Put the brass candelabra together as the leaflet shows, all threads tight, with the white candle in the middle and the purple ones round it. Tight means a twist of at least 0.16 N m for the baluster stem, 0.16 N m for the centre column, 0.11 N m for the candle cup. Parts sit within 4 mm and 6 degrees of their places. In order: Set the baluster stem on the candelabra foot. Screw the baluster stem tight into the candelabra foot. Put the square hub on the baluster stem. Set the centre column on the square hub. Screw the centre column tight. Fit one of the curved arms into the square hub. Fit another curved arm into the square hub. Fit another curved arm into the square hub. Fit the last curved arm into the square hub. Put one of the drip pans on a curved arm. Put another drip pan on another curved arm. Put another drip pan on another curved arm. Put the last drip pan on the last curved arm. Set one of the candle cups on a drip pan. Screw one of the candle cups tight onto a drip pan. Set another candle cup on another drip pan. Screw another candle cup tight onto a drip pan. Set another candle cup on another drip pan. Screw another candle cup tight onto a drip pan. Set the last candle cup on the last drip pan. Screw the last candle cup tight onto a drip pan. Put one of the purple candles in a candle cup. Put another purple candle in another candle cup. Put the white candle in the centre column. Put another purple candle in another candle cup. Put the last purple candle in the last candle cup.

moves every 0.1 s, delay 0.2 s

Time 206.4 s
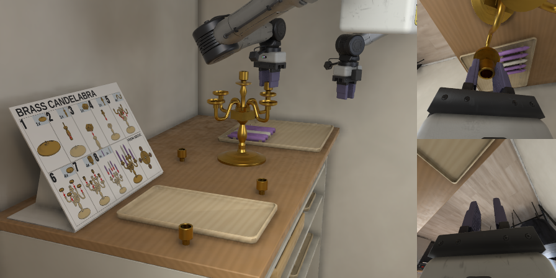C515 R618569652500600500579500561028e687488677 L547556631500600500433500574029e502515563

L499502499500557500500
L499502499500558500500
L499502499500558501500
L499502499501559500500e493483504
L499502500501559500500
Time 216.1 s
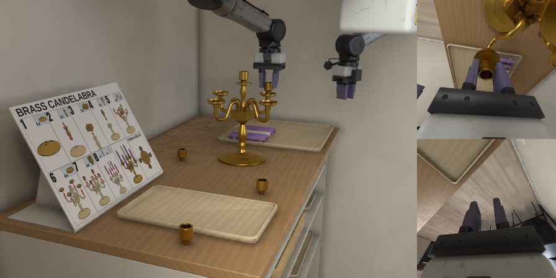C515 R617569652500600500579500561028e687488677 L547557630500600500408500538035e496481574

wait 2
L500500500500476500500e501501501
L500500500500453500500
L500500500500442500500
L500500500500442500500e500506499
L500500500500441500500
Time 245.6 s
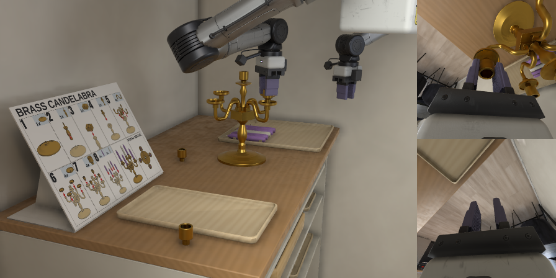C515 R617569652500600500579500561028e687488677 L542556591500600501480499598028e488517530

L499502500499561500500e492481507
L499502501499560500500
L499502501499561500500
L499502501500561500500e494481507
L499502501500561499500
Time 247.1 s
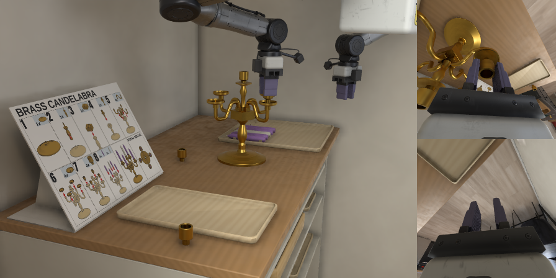C515 R617569652500600500579500561028e687488677 L541556591499600500509500400028e480488543

L500502500499561499500e500481509
L500502500500562499500
L500502500500561500500
L500502500500561500500
L500501500500561499500e504481511
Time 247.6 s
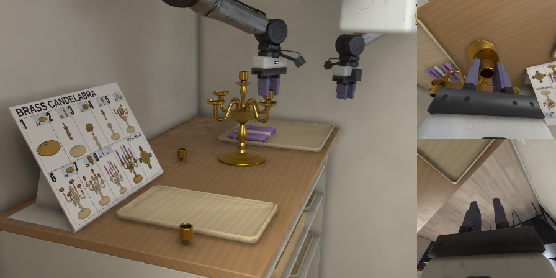C515 R617569652500600500579500561028e687488677 L542556591500600500416500446028e480479547

L500501500499562499500
L500502500500557500514
L500502500500537499508
L500502500500515499500
hold
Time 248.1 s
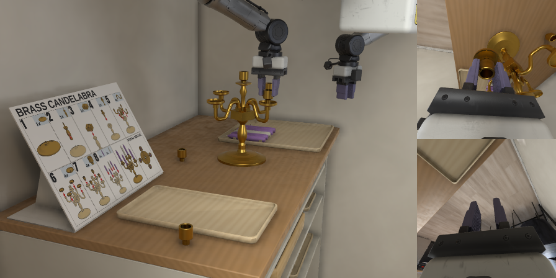C515 R617569652500600500579500561028e687488677 L542556591499600500410499544030e482469554

hold
hold
hold
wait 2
L500499500500475500500
L500498500500450500500
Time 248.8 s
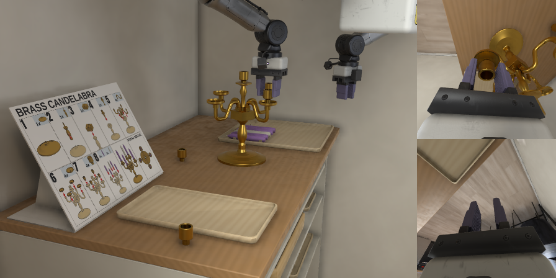C515 R617569652500600500579500561028e687488677 L542557591500600500413500549036e482469554

L500498500500439500500
L500499500500438500500e496515490
L500500500500437500500
L500500500500438500500
L500500500500438500500
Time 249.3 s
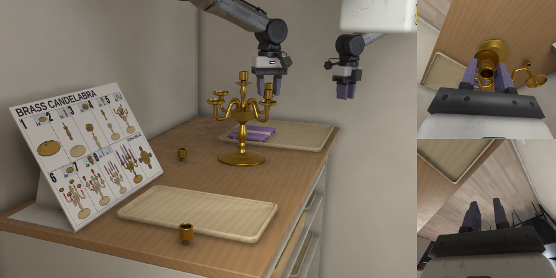C515 R617569652500600500579500561028e687488677 L542556591500600500404500473036e481475550

L500501500500438500500
L500501500500438500500
L500500500500438500500e500517491
L500500500500437500500
L500500500500437500500
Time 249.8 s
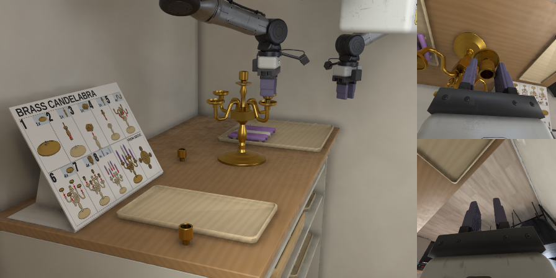C515 R617569652500600500579500561028e687488677 L542556591500600500482500402036e480485544

L500501500500438500500
L500500500500438500500e502517492
L500500500500438500500
L500500500500438500500
L500501500500438500500e504517493
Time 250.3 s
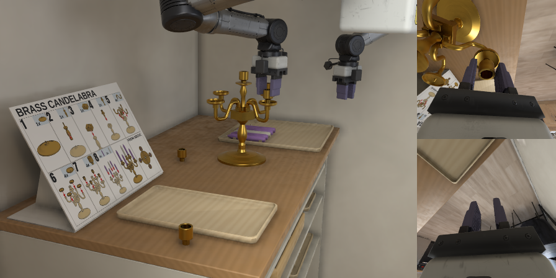C515 R617569652500600500579500561028e687488677 L542556591500600500581500442036e480495539

L500500500500437500500
L500500500500438500500
L500500500500438500500
L500501500500438500500e506517493
L500500500500442500487
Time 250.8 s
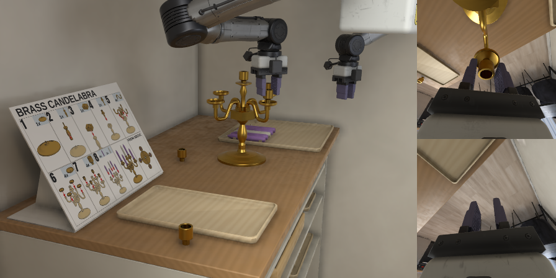C515 R617569652500600500579500561028e687488677 L542556591500600500588500548036e482504535

L500500500500462500500
hold
hold
hold
hold
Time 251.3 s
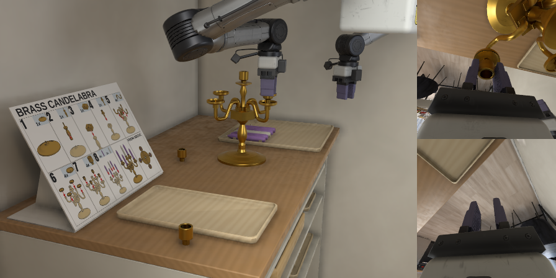C515 R618569652500600500579500561028e687488677 L542556591500600500528500596030e485511532

L500500500500504500500
L500500500500525500500
L500500500500548500500
L500500500500560500500e493480508
L500500501500561500500
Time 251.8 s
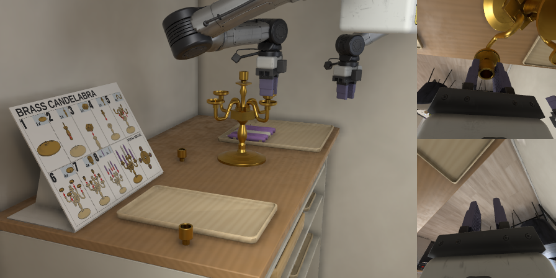C515 R617569652500600500579500561028e687488677 L542556591500600500550500586029e485510533

L500500501500562500500
L500500500500563500500
L500500500500563500500e495481508
L500500500500562499500
L500500500500562499500
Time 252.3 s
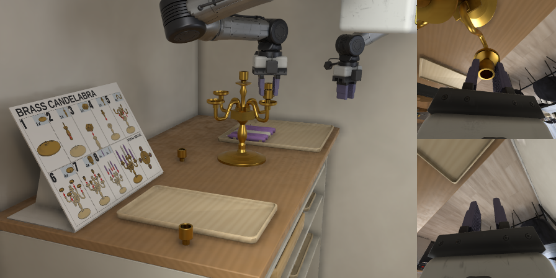C515 R617569652500600500579500561028e687488677 L542556591499600500600501493029e482500537

L500500500500562500500e497480509
L500500500500563500500
L500500501499562500500
L500500500499562500500
L500501500500562500500e500480510
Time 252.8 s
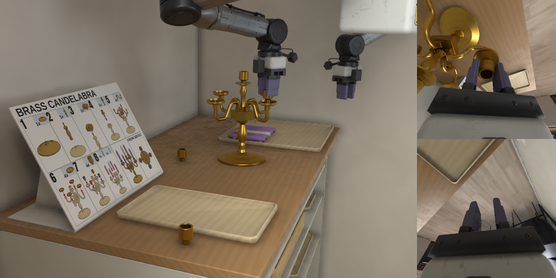C515 R617569652500600500579500561028e687488677 L541556591500600500537500407029e480490541

L500501500500563499500
L500500500500563500500
L500500500500562500500
L500500500500562500500
L500500500500562500500
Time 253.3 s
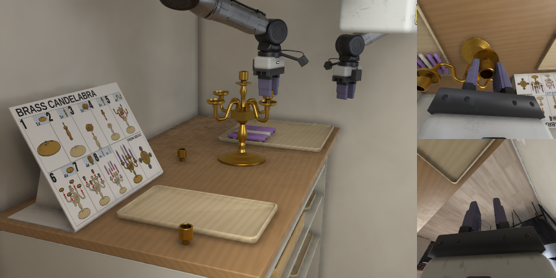C515 R617569652500600500579500561028e687488677 L542556591500600500432500426029e480480546

L500500500500563500500
L500500501500563500500
L500500500500558500514e505481512
L500500500500537499508
L500500500500515499500
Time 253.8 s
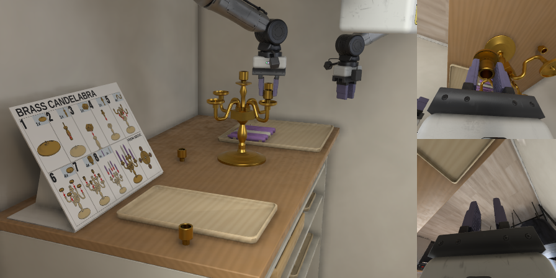C515 R617569652500600500579500561028e687488677 L542556591499600500404500529029e481471552

hold
hold
hold
hold
hold
L500500500500475500500
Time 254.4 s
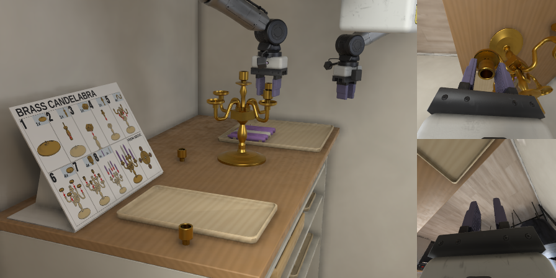C515 R617569652500600500579500561028e687488677 L542556591500600500413500550037e482468554

L500500500500450500500
L500500500500438500500
L500500500500438500500
L500501500500438500500e497516491
L500501500500438500500
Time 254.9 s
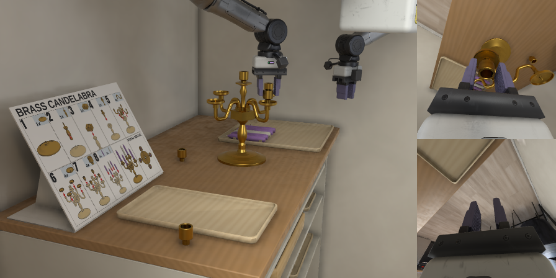C515 R617569652500600500579500561028e687488677 L542556591500600500401500484037e481473550

L500500500500438500500
L500500500500437500500
L501500500500437500500
L500500500500438500500
L500500500500438500500
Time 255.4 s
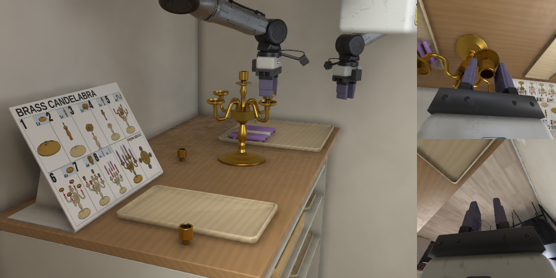C515 R617569652500600500579500561028e687488677 L542556591500600500472500404037e480483545

L500501500500438500500e501516492
L500500500500438500500
L500500501500437500500
L500500500500438500500
L500500500500438500500e503517492
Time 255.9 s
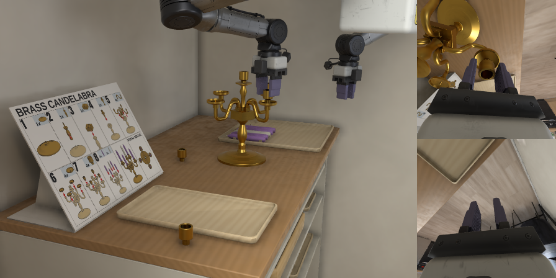C515 R617569652500600500579500561028e687488677 L541556591500600500574500433037e480492540

L500500500500437500500
L500501500500437500500
L501501500500438500500
L500500500500438500500e505517493
L500500500500438500500
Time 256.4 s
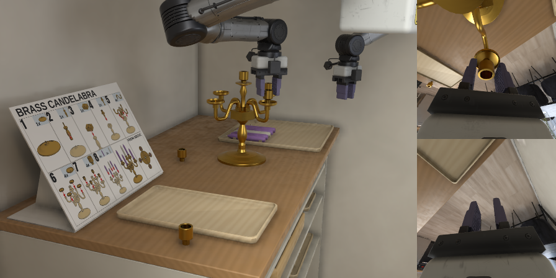C515 R617569652500600500579500561028e687488677 L542556591500600500593500538037e482502536

L500500500500441500487
L500500500500462500500
L500500500
hold
hold
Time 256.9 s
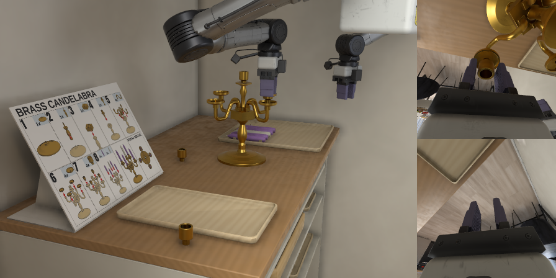C515 R618569652500600500579500561028e687488677 L542556591500600500529500596032e485511532

L500500500500500500500
L500500500500504500500
L500500500500525500500e496490504
L500501500500548500500
L500500500500560500500
L500500500500562500500e494480508
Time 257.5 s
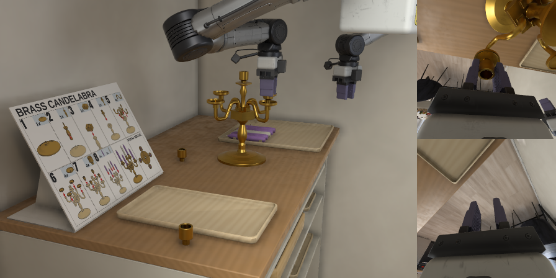C515 R617569652500600500579500561028e687488677 L542556591500600500542500591029e484510533

L500500500500562500500
L500500500500562500500
L500501500500562500500
L500501500500562500500e495479509
L500501500500563499500
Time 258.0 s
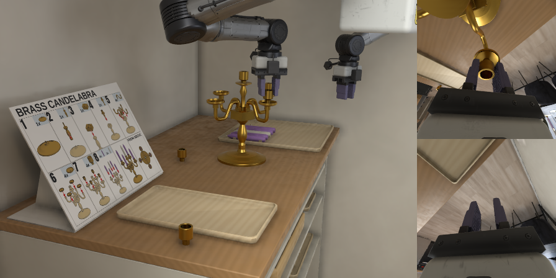C515 R617569652500600500579500561028e687488677 L542556591500600500600500504029e482500537

L500500500500563500500
L500500500500562500500
L500501500500562500500
L500501500500562500500
L500501501500562500500e500480511
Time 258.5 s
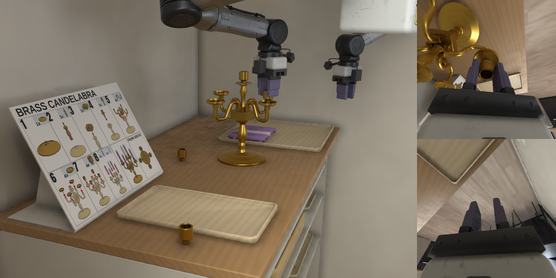C515 R617569652500600500579500561028e687488677 L542556591500600500547500412029e480490541

L499500501500563500500
L499500501500563500500
L500501501500562500500
L500501501501562500500
L500501501501563500500e503479512
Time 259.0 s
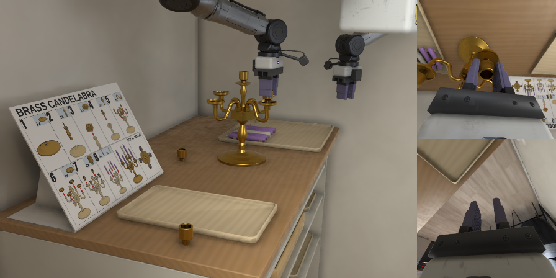C515 R617569652500600500579500561028e687488677 L542556591500600500441500419029e480481546

L500501501500563500500
L500500501500562500500
L500500501500558500515
L500501501500538500508
hold
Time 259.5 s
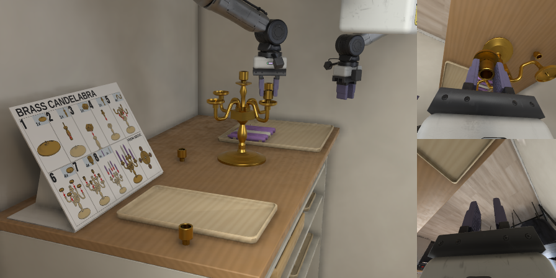C515 R617569652500600500579500561028e687488677 L542556591500600500402500518029e482471552

hold
L500500500500500499500
hold
hold
hold
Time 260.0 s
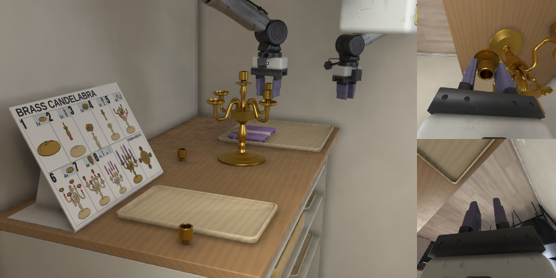C515 R617569652500600500579500561028e687488677 L542557591500600500413500549037e482468554

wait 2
L500500500500475500500
L500500500500450500500
L500500500500438500500
L500500500500438500500
L500500500500438500500
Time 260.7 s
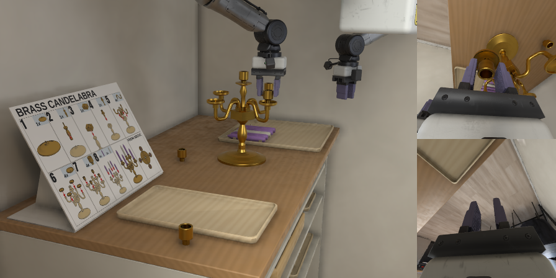C515 R617569652500600500579500561028e687488677 L542557591500600500401500517037e481471552

L500500500500438500500
L500500500500438500500e499517491
L500501500500438500500
L500501500500438500500
L500501500500438500500
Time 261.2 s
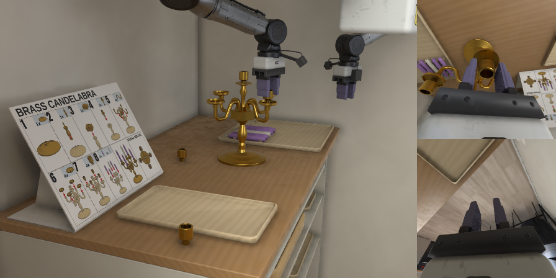C515 R617569652500600500579500561028e687488677 L542556591501600500442500419037e480481546

L500500500500438500500e501517492
L500500500500437500500
L500500500500437500500
L501500500500437500500
L501500500500438500500e503516494
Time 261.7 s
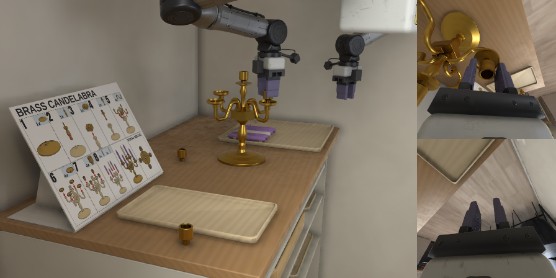C515 R617569652500600500579500561028e687488677 L541557591500600500547500412037e480491541

L500500500500438500500
L499500500500438500500
L500500500500438500500
L500500500500438500500e504517492
L500500500500438500500
